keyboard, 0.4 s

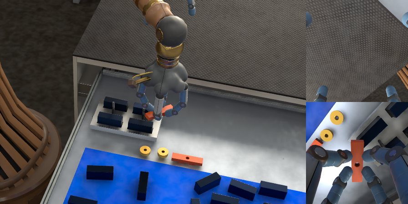R 110 1037 1097, -1 100 0, 21 0 98, 30, tips 0 -25 178, 25 1 178, 2 25 178, -24 -1 178. L 94 871 1424, 0 100 0, -33 0 -94, 195, tips 0 110 179, 110 0 179, 0 -110 179, -110 0 179. Camera 1147, 6 68 74, 100 -8 0

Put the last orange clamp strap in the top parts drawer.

R> d49 f11 s21 e13 x15 index 0 0 1 middle -1 0 0 ring 0 1 -1
